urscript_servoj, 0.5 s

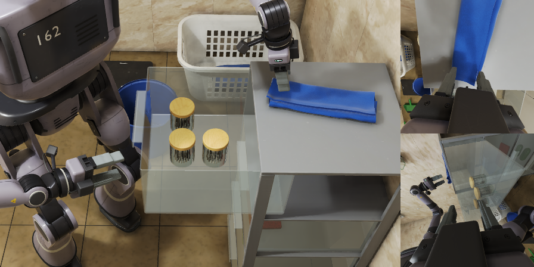R joints 48 54 -97 114 29 13 107, 334 -47 185, 24 95 -21, -6 -21 -98, 56. L joints 65 62 -59 99 -114 96 -112, 483 403 285, 20 16 -97, 60 -80 -1, 50. Torso joints 378. Camera 1005 -475 1258, -43 47 -77, 71 70 3
servoj([0.8344, 0.9507, -1.7014, 1.9968, 0.5114, 0.2287, 1.8602]) # right
rq_move(104) # right
servoj([1.1364, 1.0900, -1.0233, 1.7343, -1.9869, 1.6686, -1.9566]) # left
rq_move(120) # left
set_torso([0.378])

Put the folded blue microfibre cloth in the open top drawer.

servoj([1.1114, 1.0860, -1.9577, 1.8361, 0.3750, 0.5500, 2.1052]) # right
servoj([1.0423, 1.1022, -1.0617, 1.7327, -2.0317, 1.5372, -1.9897]) # left
